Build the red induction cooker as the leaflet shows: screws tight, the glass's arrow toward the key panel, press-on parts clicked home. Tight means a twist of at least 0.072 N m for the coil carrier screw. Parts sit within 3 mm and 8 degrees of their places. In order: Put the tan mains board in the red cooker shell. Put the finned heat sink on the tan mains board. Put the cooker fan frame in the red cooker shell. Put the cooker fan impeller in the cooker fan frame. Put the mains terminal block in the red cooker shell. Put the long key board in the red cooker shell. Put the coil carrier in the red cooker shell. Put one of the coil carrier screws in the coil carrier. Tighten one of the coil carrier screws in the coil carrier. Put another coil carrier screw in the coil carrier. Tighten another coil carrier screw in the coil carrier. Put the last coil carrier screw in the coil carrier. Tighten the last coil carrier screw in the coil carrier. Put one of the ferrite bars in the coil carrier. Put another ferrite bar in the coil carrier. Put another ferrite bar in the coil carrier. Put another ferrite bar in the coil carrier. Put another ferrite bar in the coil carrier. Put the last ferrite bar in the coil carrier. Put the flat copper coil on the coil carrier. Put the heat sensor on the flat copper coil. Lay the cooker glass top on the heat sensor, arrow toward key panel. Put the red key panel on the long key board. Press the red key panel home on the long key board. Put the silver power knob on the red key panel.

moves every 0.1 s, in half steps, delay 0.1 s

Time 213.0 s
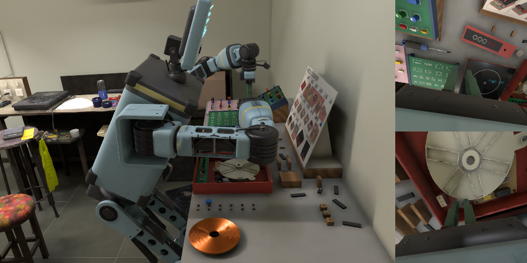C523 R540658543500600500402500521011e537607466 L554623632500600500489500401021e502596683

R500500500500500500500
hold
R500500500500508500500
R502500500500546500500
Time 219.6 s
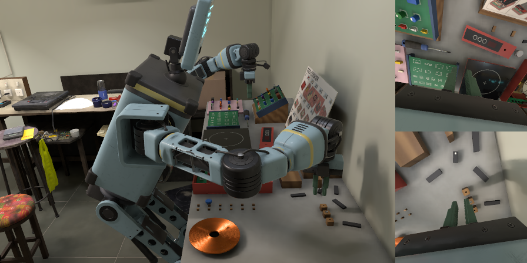C523 R585653464499600500598501480016e518606427 L554623631500600500489500401021e502596683

R512524479500476498500
R504516491
hold
hold
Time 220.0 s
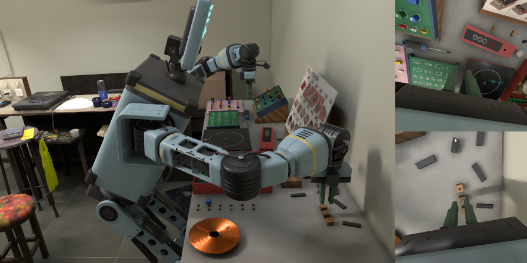C523 R587657461500600500600500490016e518607426 L554623631500600500489500401021e502596683

hold
R502508498
R501518494
R500530490500498502500
R500534490
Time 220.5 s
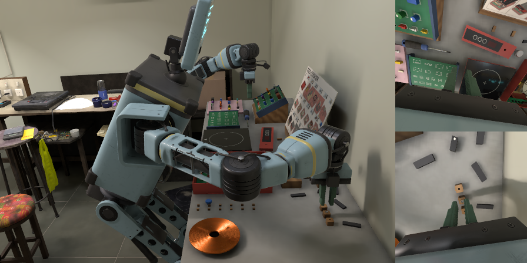C523 R587659460500600500600500491016e517609426 L554623632500600500489500401021e502596683

R501530494
R500520498
R500510500
hold
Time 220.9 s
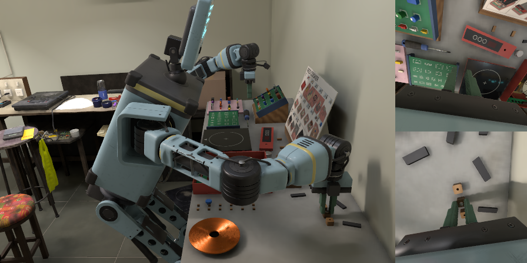C523 R587664459500600500600500491016e517611426 L554623632500600500489500401021e502596683

hold
R500506500498500500484
hold
hold
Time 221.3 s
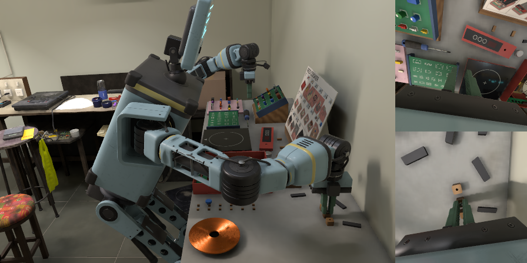C523 R587664459500600500600500491008e517611426 L554623632500600500489500401021e502596683

hold
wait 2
R498488500
R496468503500496502500
R490442512502482500500e499470494
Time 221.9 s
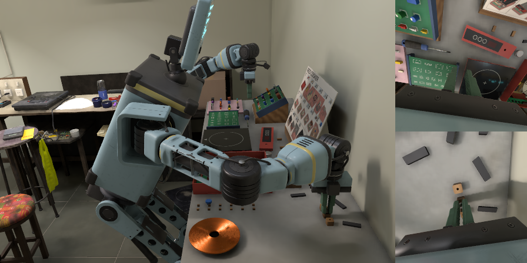C523 R587661459500600500600500492008e517610426 L554623631500600500489500401021e502596683

R478434521500466500500e496464491
R465442531500450500500
R458464537500438502500
R457478541502432502500
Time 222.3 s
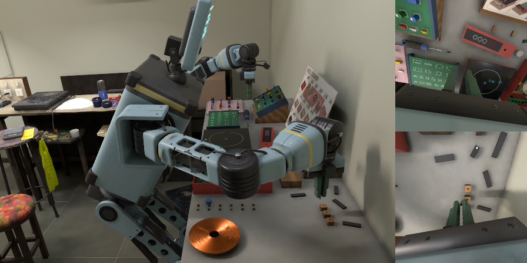C523 R580650465500600500596500527008e516604424 L554623632500600500489500401021e502596683

R457488541500432502500
R457494539500432502500
R457498539502432502500e495496495
R457500539502434502500
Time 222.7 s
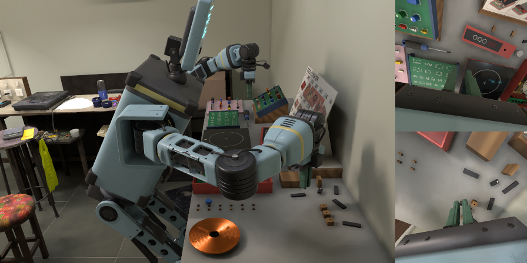C523 R571648474500600500571500571008e514604422 L554623632500600500489500401021e502596683

R457500541500434500500
R455502541500432500500
R455500541502432502500
R457500541502434502500
